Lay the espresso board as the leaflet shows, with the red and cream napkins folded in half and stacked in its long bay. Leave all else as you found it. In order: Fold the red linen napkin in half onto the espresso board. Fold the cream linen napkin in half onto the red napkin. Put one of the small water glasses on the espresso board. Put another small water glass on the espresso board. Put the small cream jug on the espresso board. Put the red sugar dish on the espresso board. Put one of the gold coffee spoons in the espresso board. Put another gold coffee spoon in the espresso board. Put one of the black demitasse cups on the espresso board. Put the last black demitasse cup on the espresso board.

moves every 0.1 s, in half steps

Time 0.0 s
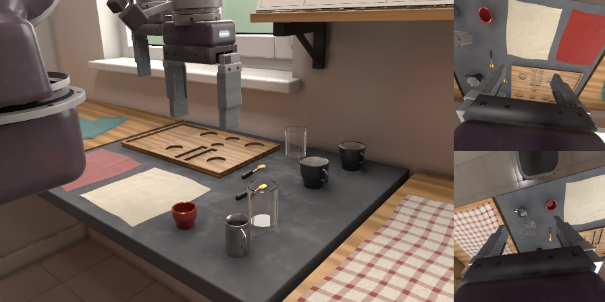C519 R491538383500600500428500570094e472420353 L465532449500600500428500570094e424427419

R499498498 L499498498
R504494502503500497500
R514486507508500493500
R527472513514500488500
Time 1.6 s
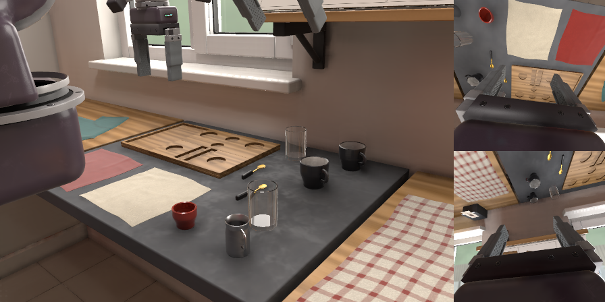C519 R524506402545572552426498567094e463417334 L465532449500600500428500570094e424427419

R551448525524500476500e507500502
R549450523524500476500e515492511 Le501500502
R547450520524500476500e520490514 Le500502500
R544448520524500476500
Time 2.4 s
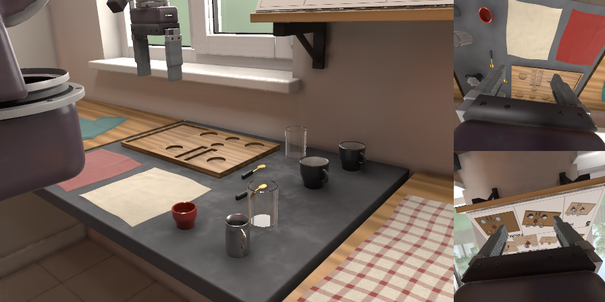C519 R543486411561535571425500566094e469417338 L465532449500600500428500570094e424427419

R518476508511500488500
R510484505508500493500
hold
hold
hold
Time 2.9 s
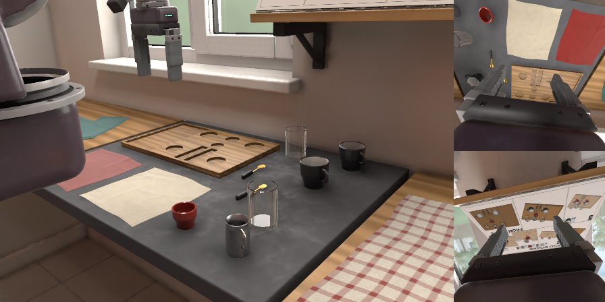C519 R545483412563529572424500565094e471418339 L465532449500600500428500570094e424427419

hold
hold
R496498498
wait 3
R496506498502502506500 L497498497500504500500
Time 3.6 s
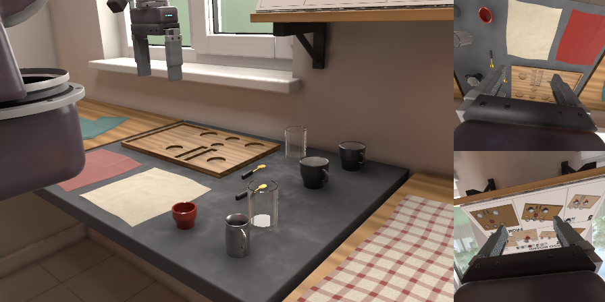C519 R545483412563529572424500566094e471418339 L465532449500600500428500570094e424427419

R492514499505506515497 L498500494502510499497
R487522500507510523507e506492510 L496500490500516497500e500500497
R482528500508510530500 L497500487500520497500
R482532500509512535500 L495502485500522497500
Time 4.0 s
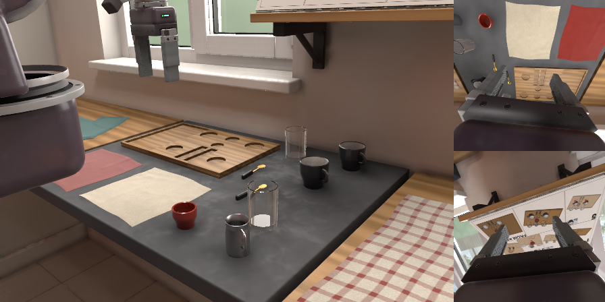C519 R543488412562536570430485570091e471417340 L464533448501600500436501577091e424427418

R480536499509514535496 L494504484499524498496
R477534498509514532500 L495502485499524498500
R475534498509514532500 L495504485500522497500
R472534498508514533500 L495504485500522497500
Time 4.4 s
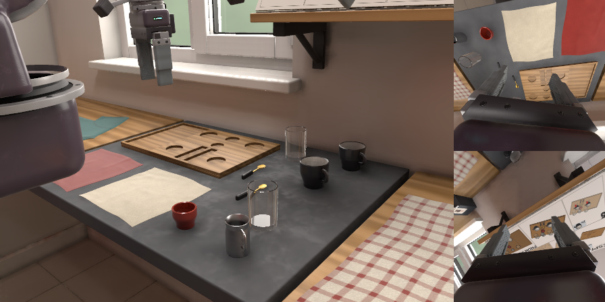C519 R538496412559546566444464575087e472417342 L464534445503600500451502587087e423426417

R473536497506516532496 L495504485499524496496
R473534497506516532500 L495504485499524496500
R470534496506516532500 L495504485499522498500
R470534496506518532500 L495502485499522498500
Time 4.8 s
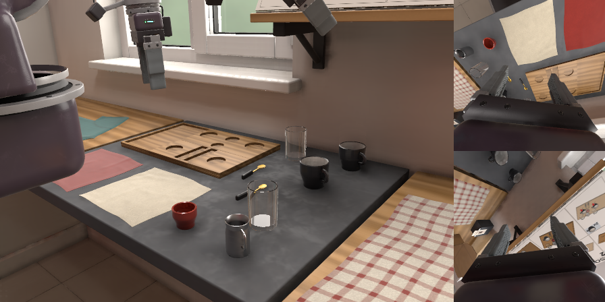C519 R533504412554557562465448578083e472418344 L463535442505600498467503594083e422426416

R470532496505518530496 L495502485500524497496
R468532496504514529500 L495502485500524497500
R463532497501510526500 L495502485500522497500
R463532497500510524500 L495502485500522497500
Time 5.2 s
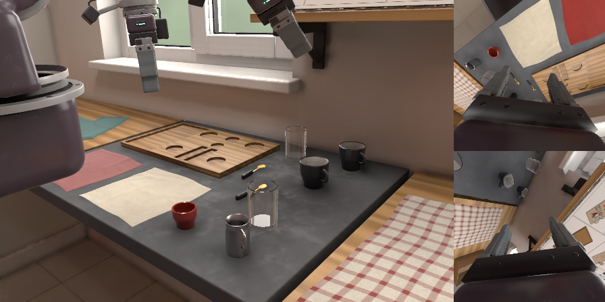C519 R526511412548566558486441579079e472418346 L462536439506600497484504599079e422425415

R464530495500510524495 L494504487499522498496
R462528493498512525500 L494504487499522498500
R462528493498512525500 L495502485500524497500
R462526493500512524500 L497502484500524497500
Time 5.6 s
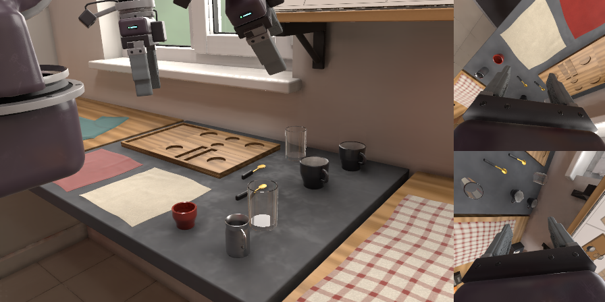C519 R519518411540575553504440580074e471419347 L462537436507600496501504600075e421425414

R462526490498512523496 L497502484500522497495
R461526492496512522500 L497504487500522497500
R460524490496514522500 L494504487500524497500
R460524487496516522500 L493502485499524498500
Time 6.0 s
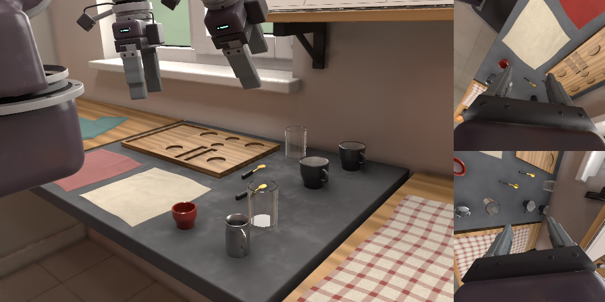C519 R511524409532582548522444580070e471419349 L461538433508600495519504598070e421425413

R461524486494516521496 L494502484497522497496
R460524484493514519500 L496502483499522496500
R460522484493514519500 L497502484500522497500
R462520483493516519500 L495502485500524497500
